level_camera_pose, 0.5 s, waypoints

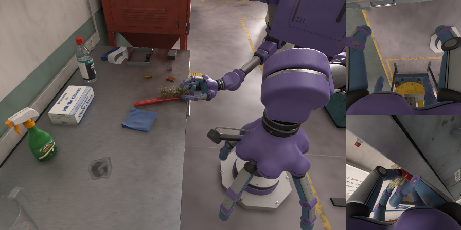R 60 676 907, -96 11 -27, 27 0 -96, 14, tips 0 -14 177, -26 0 113, 1 20 181, -50 0 179. L 199 450 263, 7 100 -5, -58 8 81, 195, tips 0 110 179, 110 0 179, 0 -110 179, -110 0 179. Camera 702, 1 67 74, 100 -1 0
R515669477404511473527500404014t500500500i500500500m500500500r500500500 L550612316507600495442508581195t500500500i500500500m500500500r500500500

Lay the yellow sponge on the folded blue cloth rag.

R515668477404512473527500404000t500521488m512490495 L550613316
